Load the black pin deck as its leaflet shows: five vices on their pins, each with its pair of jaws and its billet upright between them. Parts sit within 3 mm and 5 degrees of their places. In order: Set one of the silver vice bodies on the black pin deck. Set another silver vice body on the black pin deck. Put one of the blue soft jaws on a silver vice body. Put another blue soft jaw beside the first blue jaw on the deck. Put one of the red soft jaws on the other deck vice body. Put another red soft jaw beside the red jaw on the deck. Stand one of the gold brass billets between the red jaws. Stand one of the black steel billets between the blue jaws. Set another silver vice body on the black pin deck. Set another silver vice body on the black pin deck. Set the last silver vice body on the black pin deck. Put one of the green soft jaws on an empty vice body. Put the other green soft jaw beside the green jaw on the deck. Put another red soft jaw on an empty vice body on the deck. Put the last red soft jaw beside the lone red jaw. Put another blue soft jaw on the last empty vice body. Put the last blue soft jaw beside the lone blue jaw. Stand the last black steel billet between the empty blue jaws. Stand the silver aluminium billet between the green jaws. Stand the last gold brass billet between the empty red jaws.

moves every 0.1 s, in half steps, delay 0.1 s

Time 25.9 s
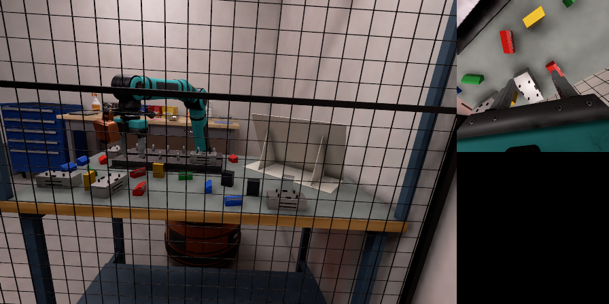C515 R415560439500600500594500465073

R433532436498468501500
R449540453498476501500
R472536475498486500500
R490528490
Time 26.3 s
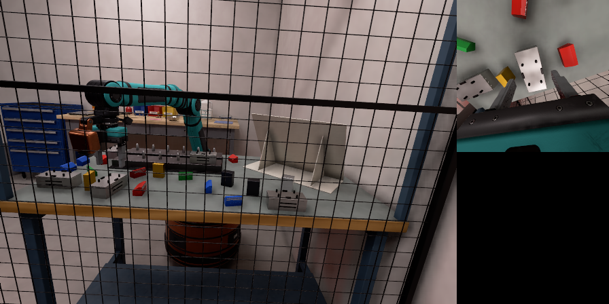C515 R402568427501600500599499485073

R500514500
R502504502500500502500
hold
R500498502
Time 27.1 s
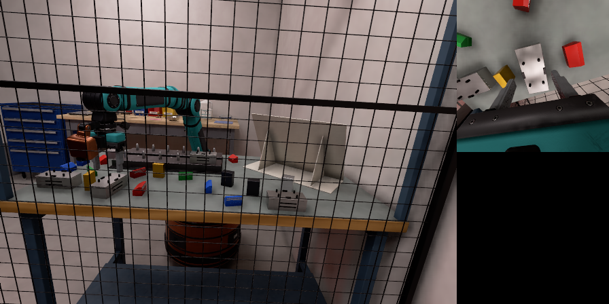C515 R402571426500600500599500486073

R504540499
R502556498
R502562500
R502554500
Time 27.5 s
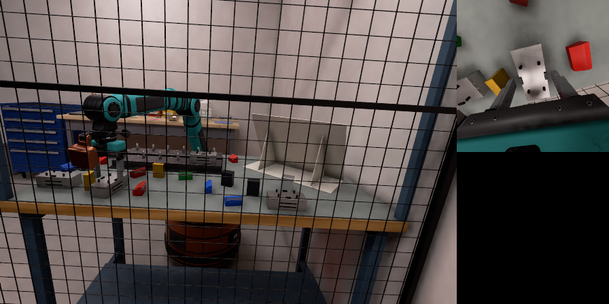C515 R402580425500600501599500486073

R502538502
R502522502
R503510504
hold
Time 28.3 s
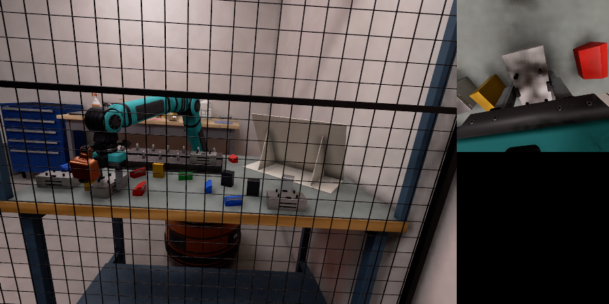C515 R403586426500600501599500486056

R500496502498500500490
R500496502498500500490
R500496502500500500490
hold
hold
R502496502
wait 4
R502484502
R501466504500504500500
R501432508500514500500
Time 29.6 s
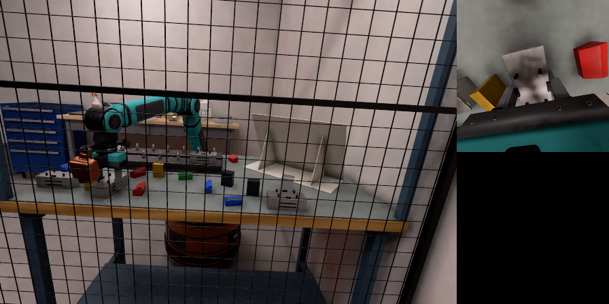C515 R402586425500600501599500486056

R501404518498528500500
R499384539498540500500
R495384561500550500500
R493400588500558500500
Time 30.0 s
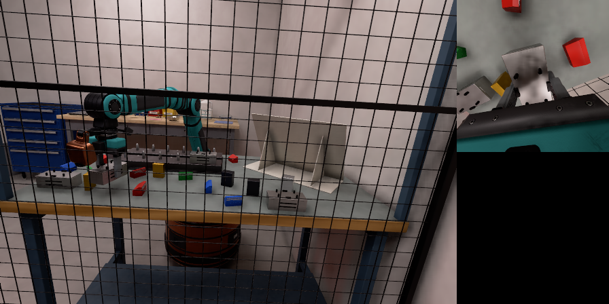C515 R402572428500600500596500471056

R491424607500564500500
R490448620500566500500
R490466626501568502500
R488482630501568502500
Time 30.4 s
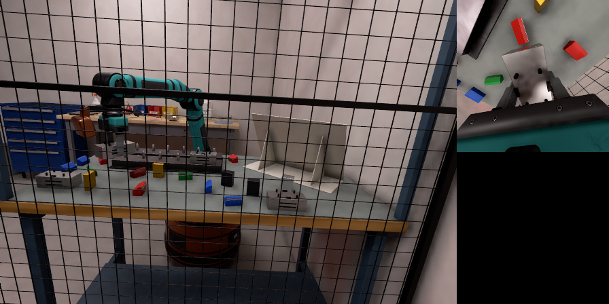C515 R400558446501600500577499436056

R489490632501568501500
R490496634500566500500
R491498633500564500500
R491504633500560500500
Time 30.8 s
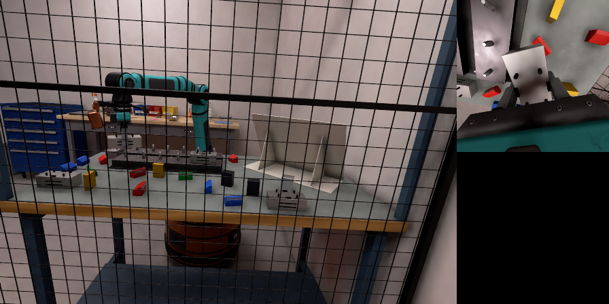C515 R398557470500600500542500409056

R489512628502554501500
R488524608502544500500
R490534579502534500500
R494536546
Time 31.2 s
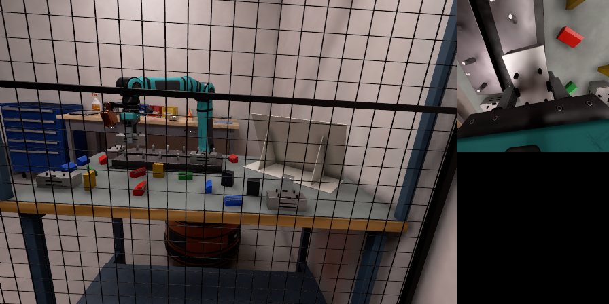C515 R395561494500600499505499400056

R499528520500508500500
R502514506
hold
hold
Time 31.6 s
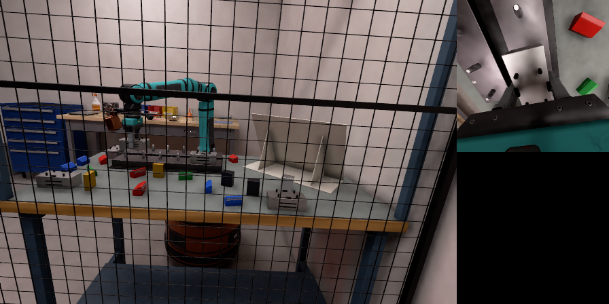C515 R395566498500600500499500400056

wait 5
R502492502
hold
hold
R502496500502500502500
R500500496
R500508496
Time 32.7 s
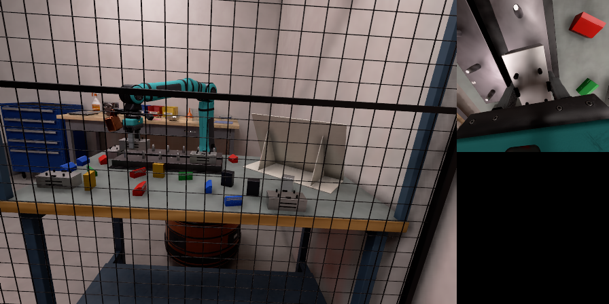C515 R395567498500600500499500400056

R500516500
R502524504
R502528504
R502528502
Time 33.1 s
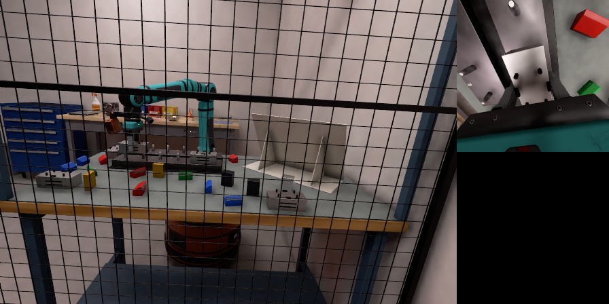C515 R395571497499600501499501400056

R502526502
R504522502
R504514502
hold
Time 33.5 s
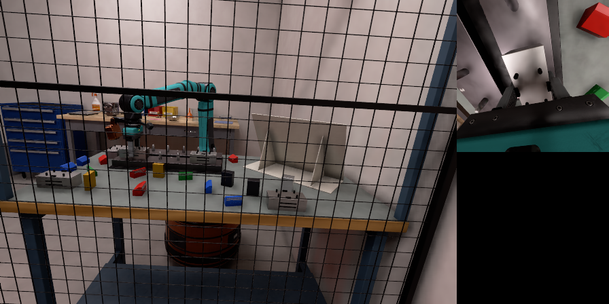C515 R395577497499600501499501400056

R504498502500500500500
hold
hold
R502492502500500500500
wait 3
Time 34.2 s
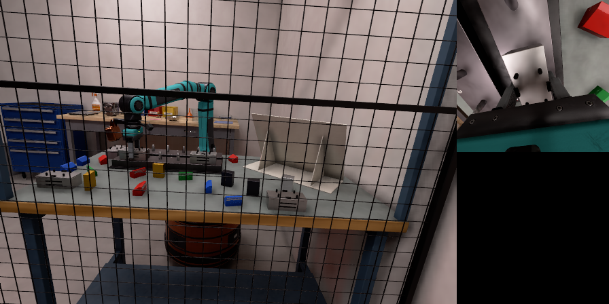C515 R395578497500600501499501400056

R502492502
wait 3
R502496502500500500514
hold
hold
R500500502
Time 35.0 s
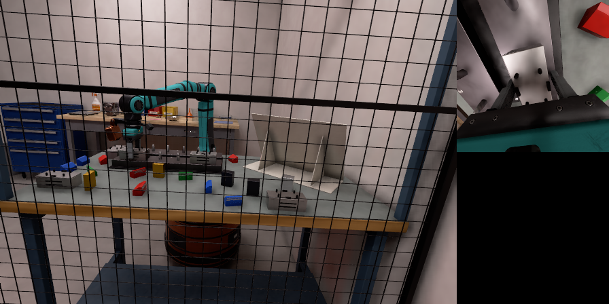C515 R395577497500600501499501400070

hold
hold
hold
R504484502
R504468500500500502500
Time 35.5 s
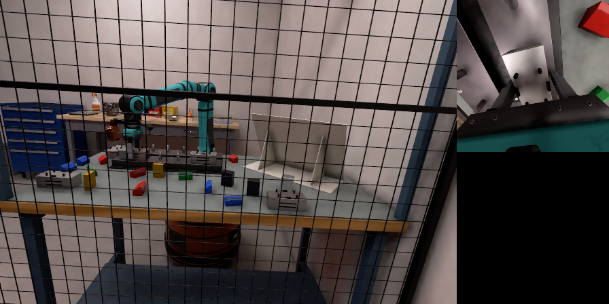C515 R395578497500600501499501400070

R502440500
R494422498
R470418484500502500500
R440430466500504500500
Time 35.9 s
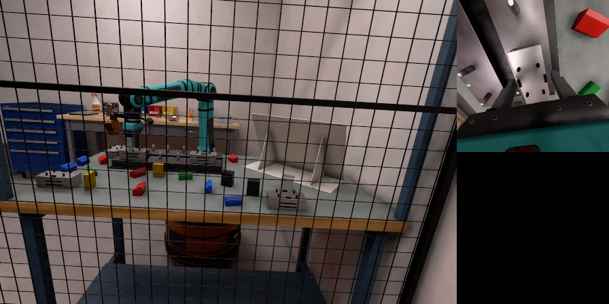C515 R394569497499600501499501400070

R412454448500506498500
R395474439500506498503
R389490437500506500500
R388496436500508500500
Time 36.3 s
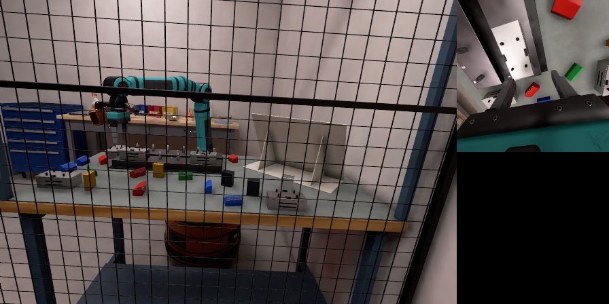C515 R378559487500600501496501400073

R387502435498508500500
R388506434498508500500
R389514435
R395522438500506502500
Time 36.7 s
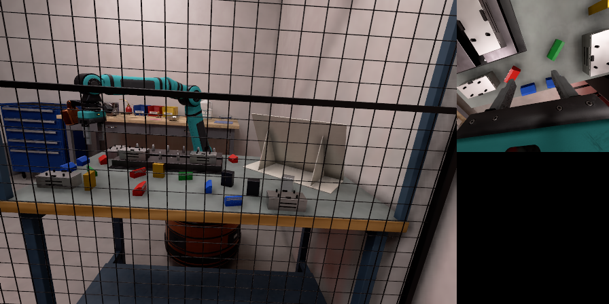C515 R359559476501600500491500400073

R411534450
R434542462498504500500
R464540480498502500500
R485532494
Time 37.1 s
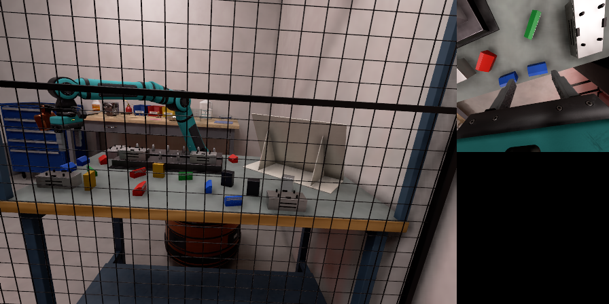C515 R341566465501600500488500401073

R498518500
hold
hold
hold
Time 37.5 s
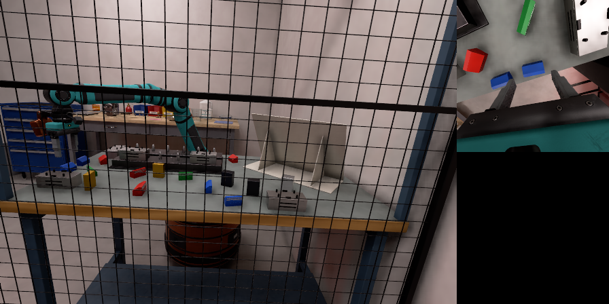C515 R340570465500600500488500401073

hold
R500508502
R498522502
R496546502
R496562502
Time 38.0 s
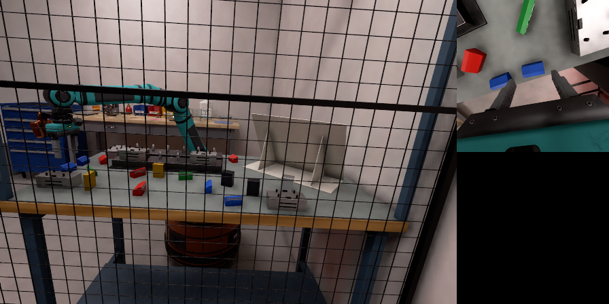C515 R340572465500600500488500401073

R498564502
R500556502
R502540502
R502524502
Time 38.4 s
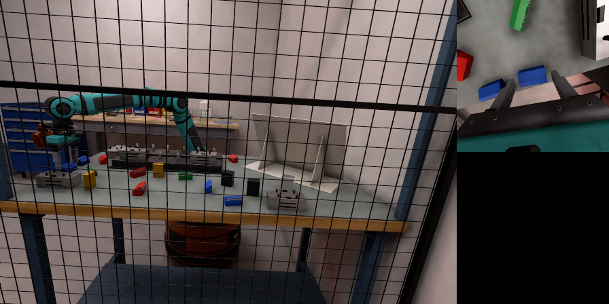C515 R339585465500600500488500401073

R502510502
hold
R500498502
R500496502500500500460
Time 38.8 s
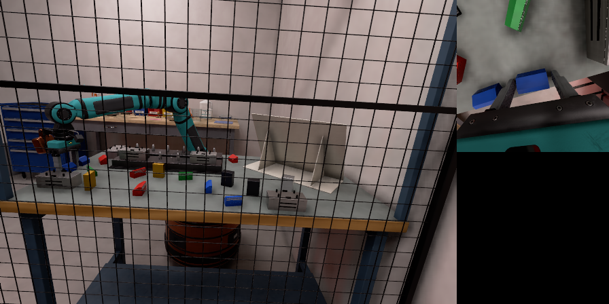C515 R339587465500600500488500401073

R500496502500500500460
R502496502500500500460
R502498502500500500460
R502498502500500500490
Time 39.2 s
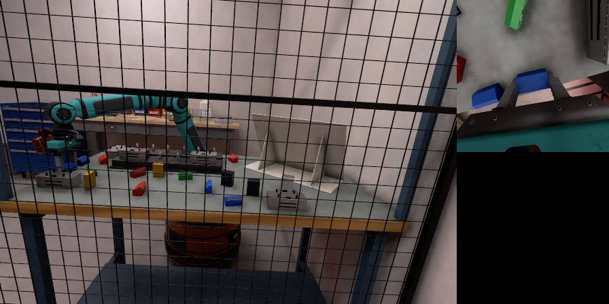C515 R339587465500600500488500401056

R502498502500500500490
R502498502500500500490
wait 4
R500486504
R502472504500494500500
R509452509500474500500
R520442514500452500500
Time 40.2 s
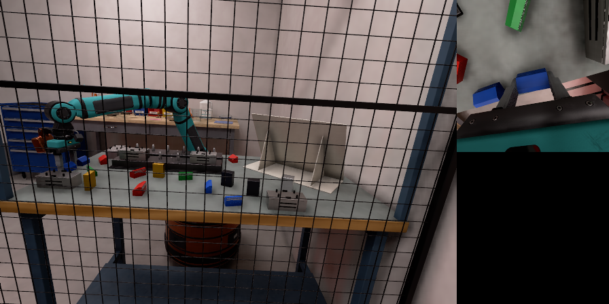C515 R339586465500600500489500401056

R531440520500434500500
R539446525498426500500
R542454528498422500500
R543460531500420500500
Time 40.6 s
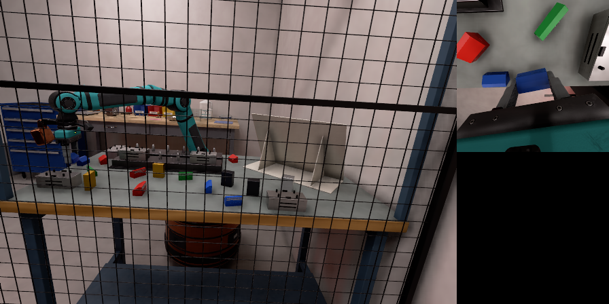C515 R344576467500600500526500403056

R543468531500420500500
R543470530500420500500
R542472530500420500500
R541476530500418500500
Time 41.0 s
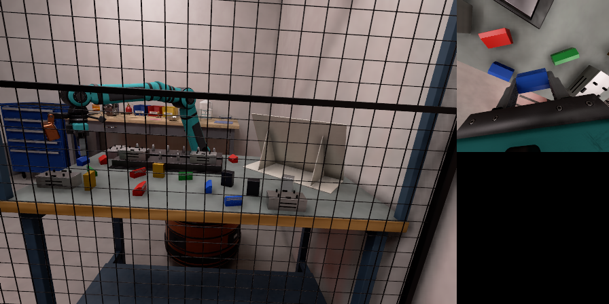C515 R352570473500600500570500429056

R540476530500418500500
R540478530499420498500
R540476529499420498500
R541478529500420500500
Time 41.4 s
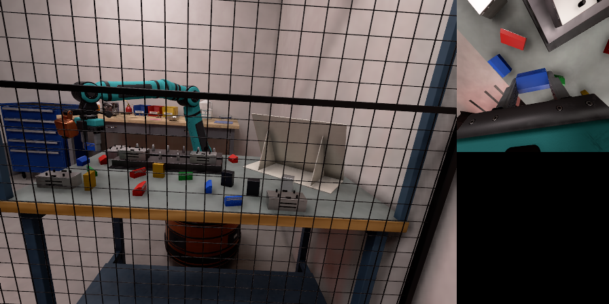C515 R359566478500600500597500474056

R540478527500420500500
R542480528500420500500
R542480530500420498500
R544480530500420500500
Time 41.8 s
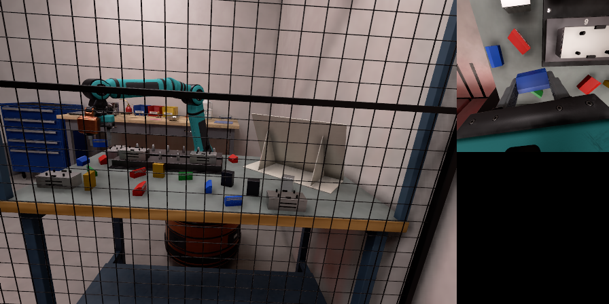C515 R367563484500600500595500532056

R543480531500420500500
R544480532500418500500
R546482532501418498500
R549482533500420500500
